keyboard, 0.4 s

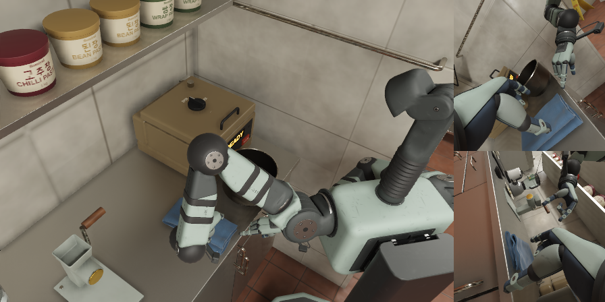R 135 1028 640, -53 83 19, -84 -49 -23, 60, tips 12 -10 103, 13 88 104, 5 36 63, -8 34 55. L 8 915 587, 13 96 25, -45 28 -84, 44, tips 12 0 105, 12 -78 106, 5 -36 63, -8 -34 56. Camera 1086, 3 71 71, 100 -5 0

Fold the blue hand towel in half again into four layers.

L> a2 r11 s5 z16 thumb 1 7 -2 index 1 -6 -2
